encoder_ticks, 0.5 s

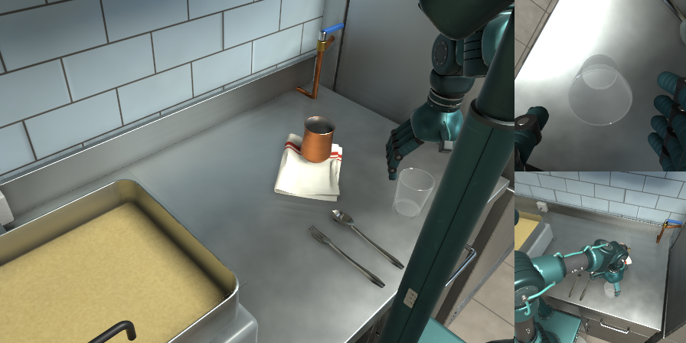R joints -54 9 113 0 58 -74, 270 352 127, 0 0 -100, -62 78 0, 100, tips 0 -60 145, 35 58 147, 12 58 147, -12 58 146, -35 58 147. Camera -486 67 697, 54 55 -64, 73 -68 4
1429,2145,3339,2043,2708,1209,100,0,-60,145,35,58,147,12,58,147,-12,58,146,-35,58,147

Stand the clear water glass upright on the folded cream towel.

1428,2182,3396,2044,2614,1209,68,0,-48,145,35,37,147,12,37,147,-12,36,146,-35,39,147
